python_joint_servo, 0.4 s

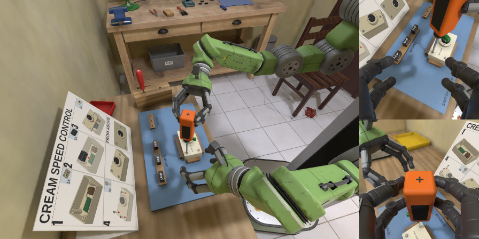R joints -12 8 67 34 88 -94 55, 608 127 250, 17 90 -41, 98 -18 1, 35, tips 19 -24 146, 18 27 146, -18 26 146, -18 -24 146. L joints 25 -17 78 58 84 -121 75, 567 244 189, 50 -50 -71, -71 -70 0, 76, tips 18 46 147, 18 -46 147, -18 -45 147, -18 45 147. Torso joints 705. Base. Camera 592 468 655, 8 -64 -77, -99 -11 -2
right.servo_j([-0.202, 0.142, 1.177, 0.585, 1.532, -1.648, 0.955])
right.gripper.move(0.035)
right.move_thumb(0.019, -0.024, 0.146)
right.move_index(0.018, 0.027, 0.146)
right.move_middle(-0.018, 0.026, 0.146)
right.move_ring(-0.018, -0.024, 0.146)
left.servo_j([0.445, -0.300, 1.369, 1.006, 1.465, -2.113, 1.309])
left.gripper.move(0.076)
left.move_thumb(0.018, 0.046, 0.147)
left.move_index(0.018, -0.046, 0.147)
left.move_middle(-0.018, -0.045, 0.147)
left.move_ring(-0.018, 0.045, 0.147)
torso.move(0.705)
base.move(0.000, 0.000, 0.000)

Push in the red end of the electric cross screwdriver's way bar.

right.servo_j([-0.200, 0.074, 1.259, 0.621, 1.536, -1.695, 1.022])
right.gripper.move(0.020)
right.move_thumb(0.018, 0.012, 0.127)
right.move_index(0.018, -0.024, 0.115)
right.move_middle(-0.018, -0.025, 0.115)
right.move_ring(-0.018, 0.025, 0.116)
left.servo_j([0.446, -0.308, 1.375, 1.012, 1.468, -2.116, 1.312])
left.gripper.move(0.075)
left.move_middle(-0.018, -0.046, 0.147)
left.move_ring(-0.018, 0.046, 0.147)
